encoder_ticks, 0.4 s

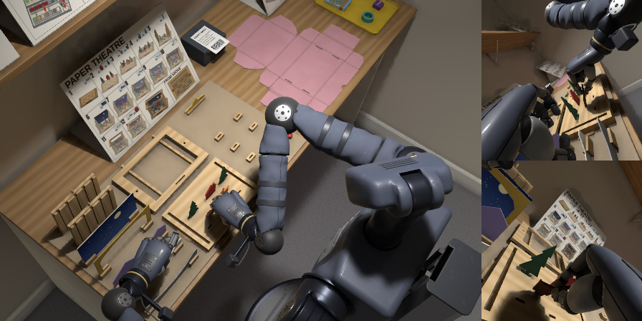R joints 93 -7 -120 116 34 -115 130, 443 35 906, 49 -19 -85, 86 -7 51, 0, tips 15 38 124, 17 52 126, 6 45 64, -11 42 57, -22 41 52. L joints 14 58 -11 107 121 -66 -64, 445 218 948, 10 -52 -85, -17 83 -53, 18, tips 17 -24 106, 17 -70 108, 6 -43 74, -10 -40 66, -22 -39 60. Torso joints 663. Base. Camera 83 539 2194, 27 -45 -85, -80 -60 7
3105,1972,688,3371,2439,738,3530,0,15,38,124,17,52,126,6,45,64,-11,42,57,-22,41,52,2212,2705,1920,3269,3425,1293,1324,18,17,-24,106,17,-70,108,6,-43,74,-10,-40,66,-22,-39,60,663,0,0,2048

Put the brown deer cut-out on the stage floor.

3088,2057,770,3376,2460,822,3439,0,17,45,122,18,45,123,6,45,64,-10,42,57,-21,41,52,2213,2705,1918,3269,3424,1293,1326,18,17,-24,106,17,-70,108,6,-43,74,-10,-41,66,-21,-39,59,662,0,0,2048
